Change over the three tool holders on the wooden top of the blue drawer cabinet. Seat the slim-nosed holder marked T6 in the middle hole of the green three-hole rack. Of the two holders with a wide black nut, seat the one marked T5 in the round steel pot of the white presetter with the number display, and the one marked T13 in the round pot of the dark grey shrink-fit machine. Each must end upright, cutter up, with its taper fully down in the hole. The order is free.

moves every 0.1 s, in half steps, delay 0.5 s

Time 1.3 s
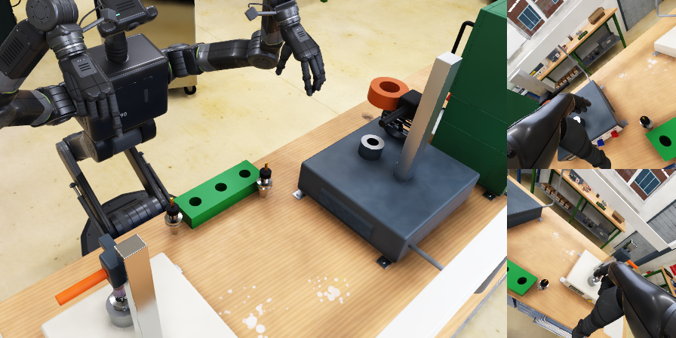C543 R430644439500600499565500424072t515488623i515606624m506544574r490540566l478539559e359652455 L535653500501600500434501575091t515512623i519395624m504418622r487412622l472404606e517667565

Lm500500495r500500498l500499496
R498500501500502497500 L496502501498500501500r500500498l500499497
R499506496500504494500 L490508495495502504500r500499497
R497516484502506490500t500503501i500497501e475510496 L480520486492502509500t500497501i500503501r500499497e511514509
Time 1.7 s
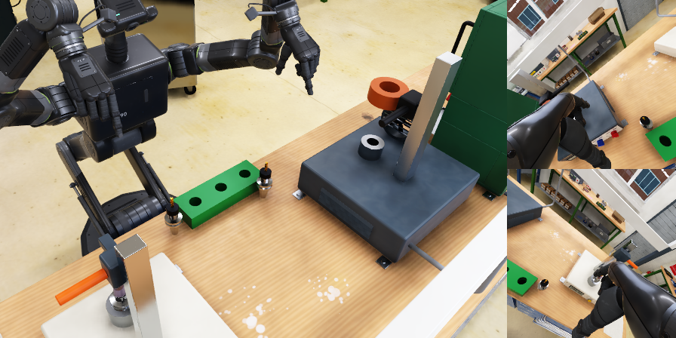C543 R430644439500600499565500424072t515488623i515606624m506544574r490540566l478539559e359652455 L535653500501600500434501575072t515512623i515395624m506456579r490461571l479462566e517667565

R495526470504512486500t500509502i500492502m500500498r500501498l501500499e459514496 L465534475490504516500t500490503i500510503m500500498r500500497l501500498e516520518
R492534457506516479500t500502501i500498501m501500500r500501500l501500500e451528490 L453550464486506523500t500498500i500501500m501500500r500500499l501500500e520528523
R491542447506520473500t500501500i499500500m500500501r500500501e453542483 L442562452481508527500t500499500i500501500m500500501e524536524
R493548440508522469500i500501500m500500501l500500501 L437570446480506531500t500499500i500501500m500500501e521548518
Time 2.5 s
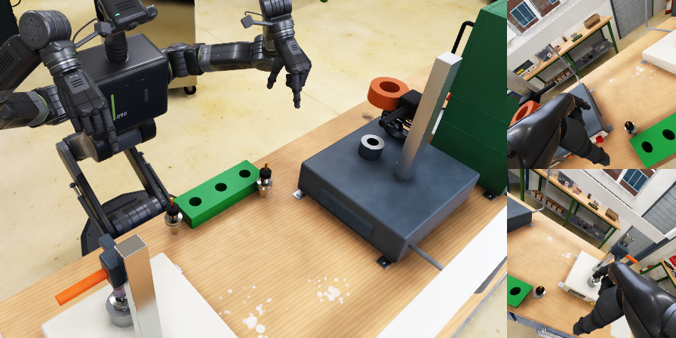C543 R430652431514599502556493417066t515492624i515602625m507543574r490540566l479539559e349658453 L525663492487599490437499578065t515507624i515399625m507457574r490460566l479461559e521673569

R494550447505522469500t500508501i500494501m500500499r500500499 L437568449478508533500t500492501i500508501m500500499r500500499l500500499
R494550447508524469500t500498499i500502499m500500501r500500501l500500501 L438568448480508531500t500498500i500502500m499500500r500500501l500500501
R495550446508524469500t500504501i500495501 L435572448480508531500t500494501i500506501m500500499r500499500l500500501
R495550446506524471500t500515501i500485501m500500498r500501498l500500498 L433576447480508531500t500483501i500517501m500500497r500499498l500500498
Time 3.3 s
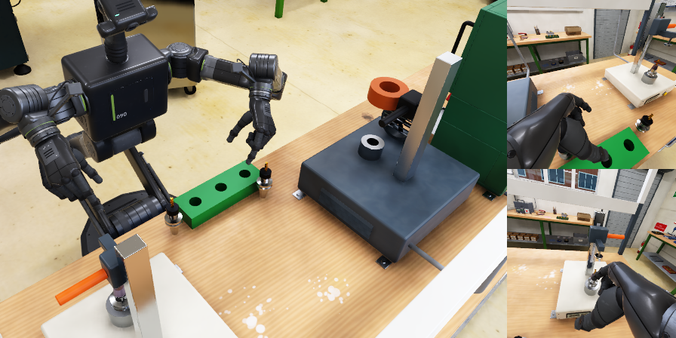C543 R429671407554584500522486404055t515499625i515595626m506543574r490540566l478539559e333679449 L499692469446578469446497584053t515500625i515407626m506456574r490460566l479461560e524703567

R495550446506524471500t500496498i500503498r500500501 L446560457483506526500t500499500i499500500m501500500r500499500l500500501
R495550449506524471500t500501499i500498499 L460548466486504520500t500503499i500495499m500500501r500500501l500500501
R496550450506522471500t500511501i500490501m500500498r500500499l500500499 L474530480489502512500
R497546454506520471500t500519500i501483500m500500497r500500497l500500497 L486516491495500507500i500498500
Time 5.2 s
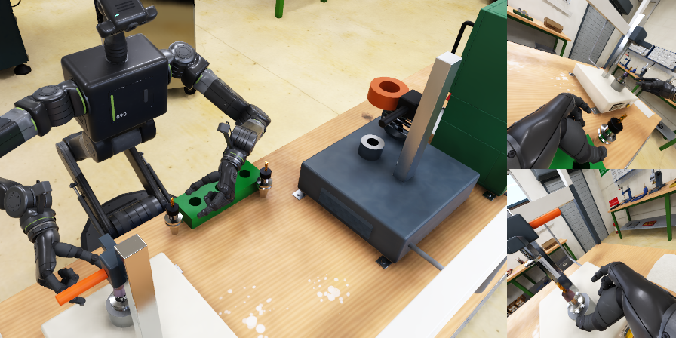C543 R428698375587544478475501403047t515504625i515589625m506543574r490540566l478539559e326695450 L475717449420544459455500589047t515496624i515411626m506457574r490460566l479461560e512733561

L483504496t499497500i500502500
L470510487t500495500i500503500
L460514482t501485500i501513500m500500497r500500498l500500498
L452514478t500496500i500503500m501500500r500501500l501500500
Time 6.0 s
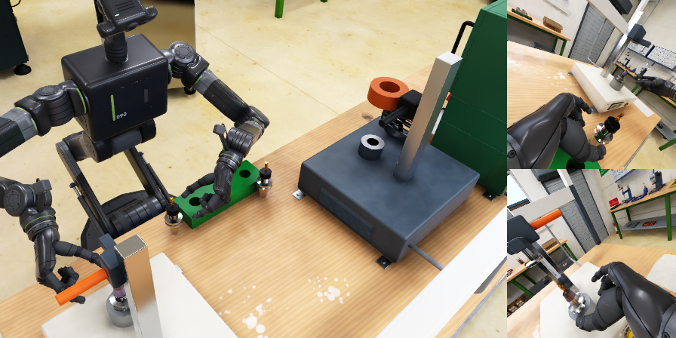C543 R428698376587544478475500403047t515504625i515589625m506543574r490540566l478539559e325695450 L470719447420544459455500589038t515489624i515417626m506456574r490460566l478461559e510734558

Lt500505501i500494501m500500501r500500501l500500501
L500498503t499508501i499492501
Lt500498500i500503500
Lt500493500
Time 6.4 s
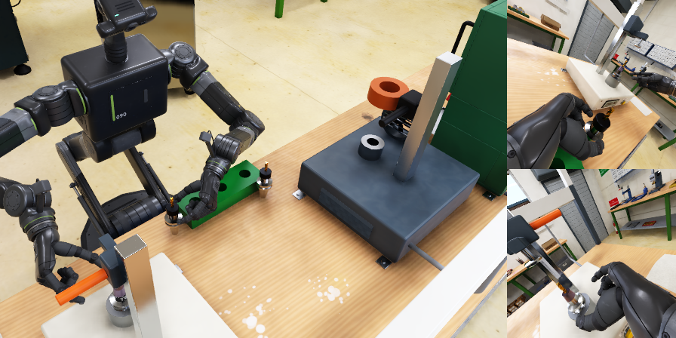C543 R428698376587544478475501403047t515504625i515589625m506543574r490540566l478539559e325695450 L462721443420544459455500589023t515480624i516427625m506457573r490460565l479461559e507736554

Li500505500
Lt500494500i500505500
Lt500495500i500505500
Lt500495500i500506500
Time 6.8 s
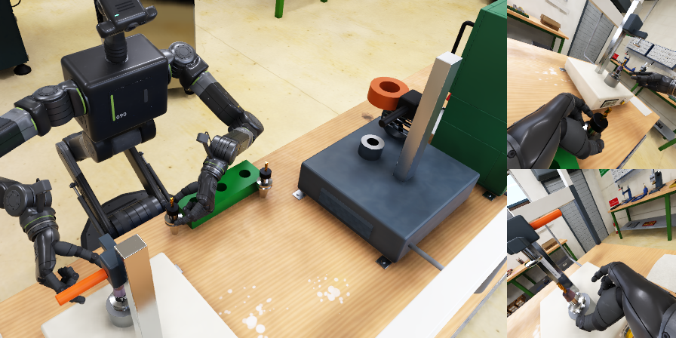C543 R428698376587544478475501403047t515504625i515589625m506543574r490540566l478539559e325695450 L462721443420544459455500589029t515484625i515423626m506456574r490460566l479461560e506736553

Lt500500499i500505500
Lt500497499i500502499
Lt501481495i502516495m500500499r500500499l500500499
Lt504465488i505530488m500500497r500500497l500500497
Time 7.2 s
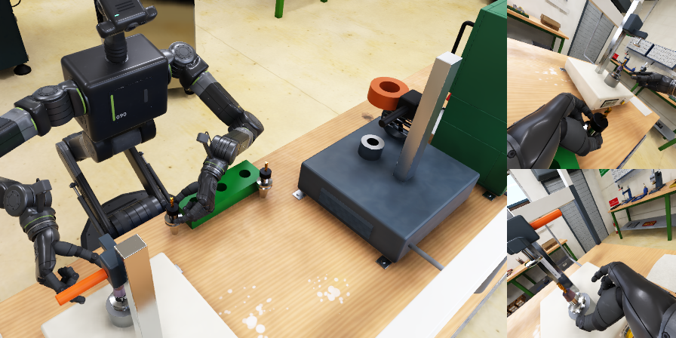C543 R428698376587544478475501403047t515504625i515589625m506543574r490540566l478539559e325695450 L462721443420544459455500589018t515476625i515430626m506457574r490460566l479461560e506736553

Lt505457480i507539481l501500497
Li508538480m500500497r500500497
Lt505458480i508539480m500500497r500500497l501499498
Lm500500497l500500498
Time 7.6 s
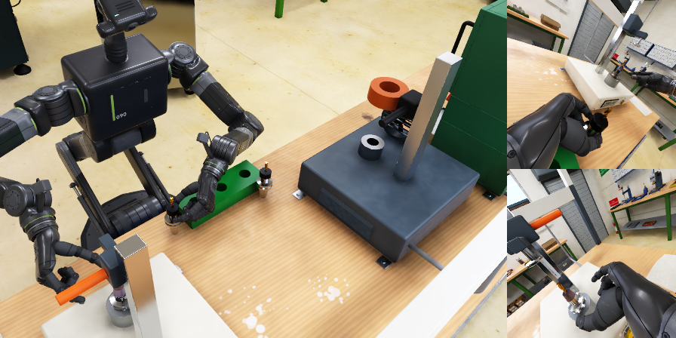C543 R428698376587544478475501403047t515504625i515589625m506543574r490540566l478539559e325695450 L462721443420544459455500589015t515474624i516433625m506456574r490460566l479461559e506736553

Lm500500497r500500497l500500498
Lm500500497l500500498
L500494503m500500497r500499497l500499498
L501486504
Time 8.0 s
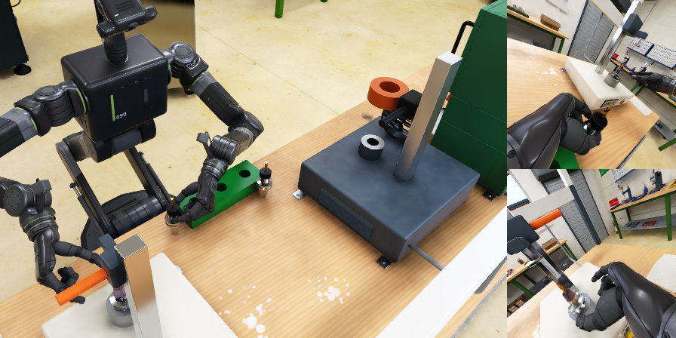C543 R428698376587544478475501403047t515504625i515589625m506543574r490540566l478539559e325695450 L462721443420544459455500589012t515472624i515433625m506456570r490460562l479461556e506736553

L500472503m500500497l500499498
L500452503m500499498r499499498
L500438503
L500434503e508460482
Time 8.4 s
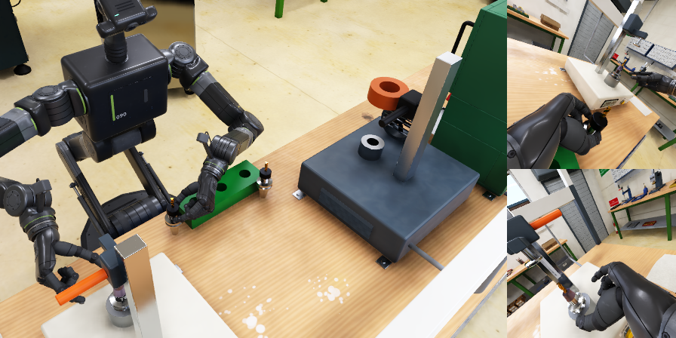C543 R428698376587544478475501403047t515504625i515589625m506543574r490540566l478539559e325695450 L462721443420544459455500589012t515472624i515433625m507456566r491460559l479460553e506736553

R500496503 L500444503r500498499l500499499
L500460503
L500476503
hold
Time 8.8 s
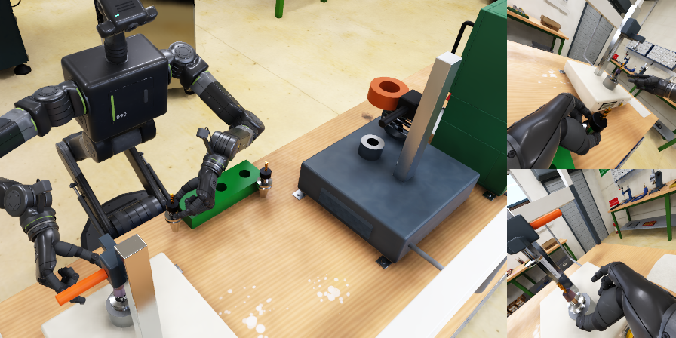C543 R428698376587544478475501403047t515504625i515589625m506543574r490540566l478539559e325695450 L462714443420545459455500589013t514472624i515433625m507456563r490458556l478459551e507732551

hold
hold
L508488506
L519478513500498500500
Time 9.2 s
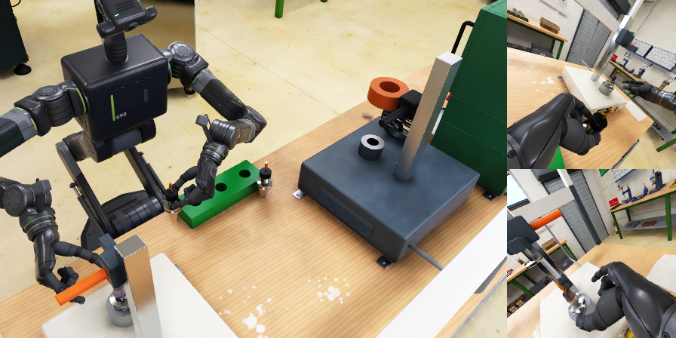C543 R428698376587544478475501403047t515504625i515589625m506543574r490540566l478539559e325695450 L462706443420544459455500589013t514472624i515433625m507455563r490457556l478458550e508727549

L537458521500496500500
L552444529500494500500
L572436540500488500500
L586442552500480500500
L592450563498472501500
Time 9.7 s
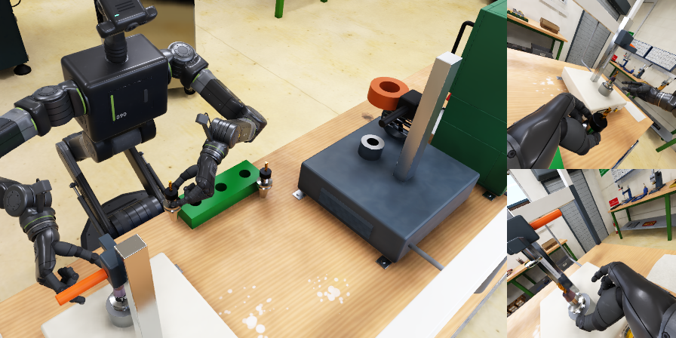C543 R428698376587544478475501403047t515504625i515589625m506543574r490540566l478539559e325695450 L462705443420544459455500589013t514472624i515433625m507455563r490457555l478458550e509726550

L595460566498466501500e541484568
L596466567500464500500t508459480
L599466567500462500500
L595468566500462500500
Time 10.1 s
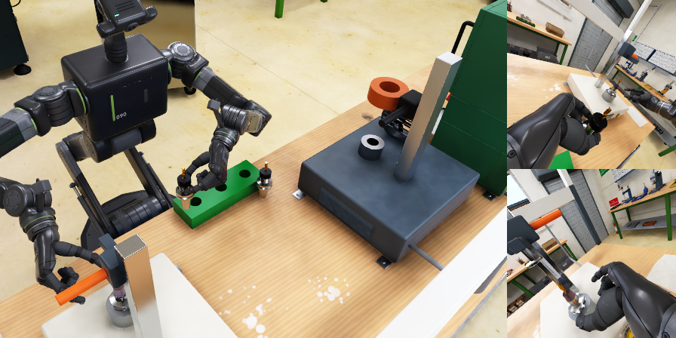C543 R428698376587544478475501403047t515504625i515589625m506543574r490540566l478539559e325695450 L474695449423545454449500586013t513472624i515433625m507455563r490457556l478458550e515721556

L595470566500462500500
L595470566501462502500
L596468564500462503500
L595470563500464500500e515480553
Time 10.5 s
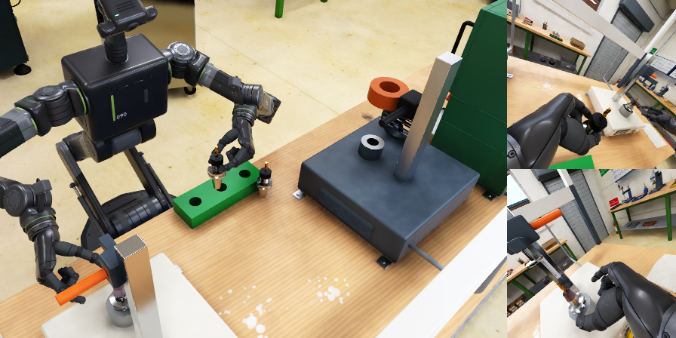C543 R428698376587544478475500403047t515504625i515589625m506543574r490540566l478539559e325695450 L494688461436544438430500572013t514472624i515433625m507455563r490457555l478458550e522718570

Re502492499 L594472564500464500500e512480553
L593478567500462500500e509482550
L593482567500462500500e505488549
L596492564500462500500e504492547
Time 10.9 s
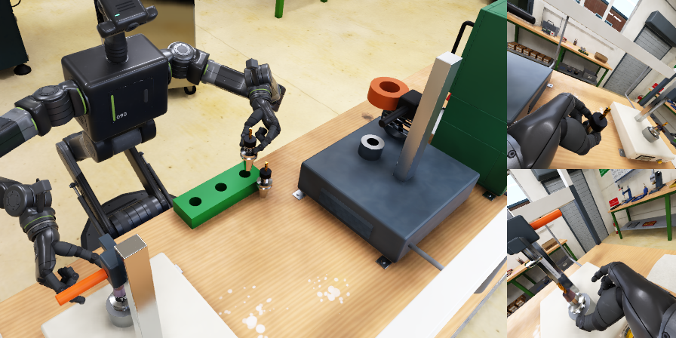C543 R428698376587544478475500403047t515504625i515589625m506543574r490540566l478539559e325695450 L513682473454544423414499551013t515472624i515433625m507455563r490457555l478458550e526716581

L601496563500462500500
L599504562500462500500
L595502563500462500500
L594502561500462503500
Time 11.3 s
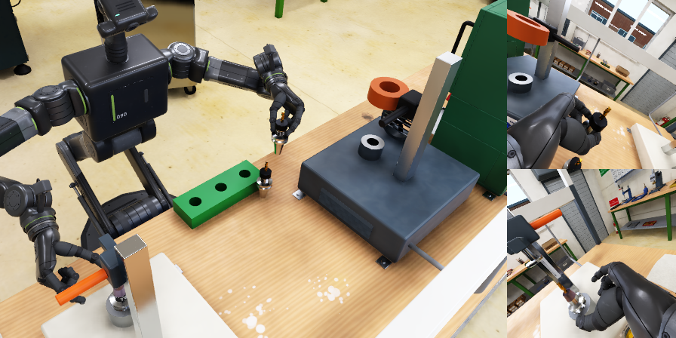C543 R428698376587544478475500403047t515504625i515589625m506543574r490540566l478539559e325694450 L533678485475544414404499527013t515472624i515433625m507455563r490457555l478458550e528712592

L595500563498462501500e500492524
L599500562500460500500e500492521
L598502563500462500500e500492516
L587502557500466500500e499494508
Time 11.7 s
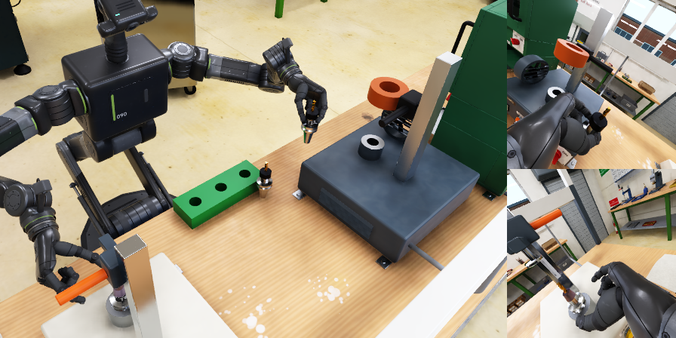C543 R428698376587544478475501403047t515504625i515589625m506543574r490540566l478539559e325694450 L553678497498544410400499502013t515472624i515433625m507455563r490457555l478458550e528712600

L576502550500470500500e500496506
L552500535500478500500
L533500522500486500500
L512496511500492500500
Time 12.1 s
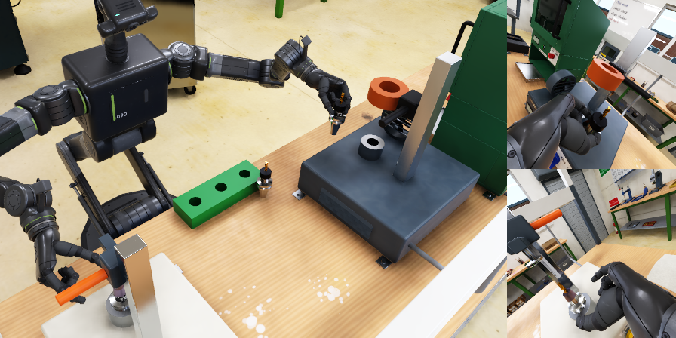C543 R428698376587544478475500403047t515504625i515589625m506543574r490540566l478539559e325694450 L574679510521544412403498476013t515472624i515433625m507455563r490457555l478458550e528710604

L501494504
hold
hold
hold
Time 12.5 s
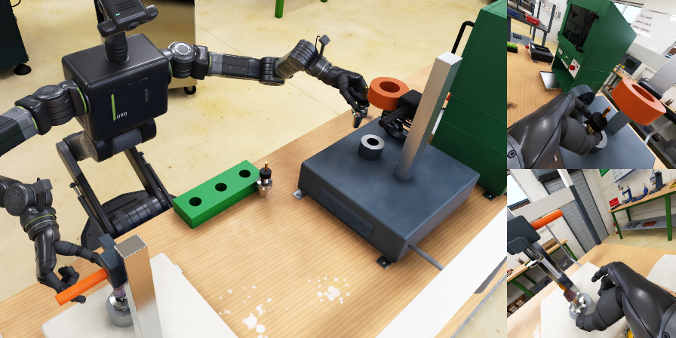C543 R428698376587544478475500403047t515504625i515589625m506543574r490540566l478539559e325694450 L588680519536544418409497459013t515472624i515433625m507455563r490457555l478458550e528710605

hold
hold
L496496501
hold
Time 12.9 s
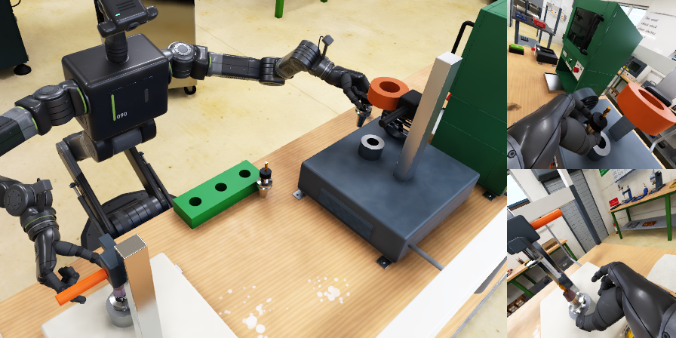C543 R428698376587544478475500403047t515504625i515589625m506543574r490540566l478539559e325694450 L589680519538544419410497456013t515472624i515433625m507455563r490457555l478458550e528710605

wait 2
L500496497
L504498489502502499500
L509500476502502496500
L514500467503502495500
L516498457
L520496453502502496500
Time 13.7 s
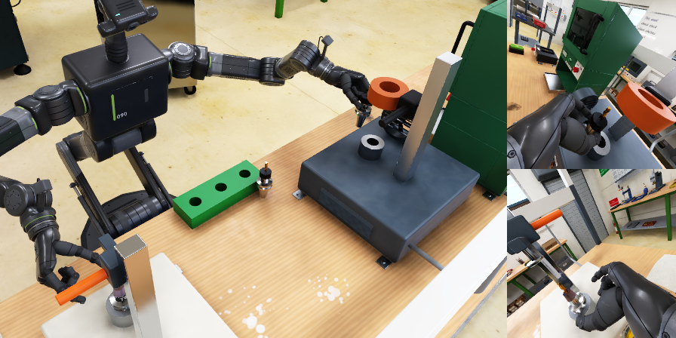C543 R428698376587544478475500403047t515504625i515589625m506543574r490540566l478539559e325694450 L589680519538544419410497456013t515472624i515433625m507455563r490457555l478458550e528710604

L520494453
L517494459
L511496470
L504496483
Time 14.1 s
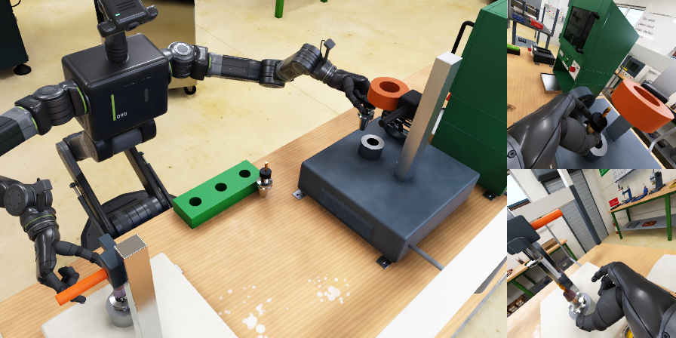C543 R428698376587544478475500403047t515504625i515589625m506543574r490540566l478539559e325694450 L591681513538545419409500458013t515472624i515433625m507455563r490457555l478458550e529710598

L502496496
hold
hold
hold
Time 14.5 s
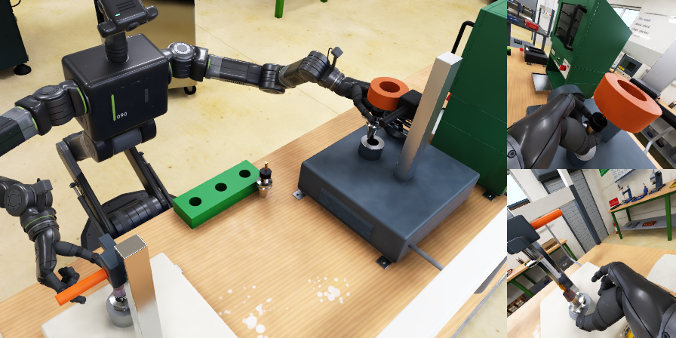C543 R428698376587544478475500403047t515504625i515589625m506543574r490540566l478539559e325694450 L595681504538545419409501459013t515472624i515433625m507455563r490457556l478458550e529709589

hold
hold
L498498504502500499500
hold
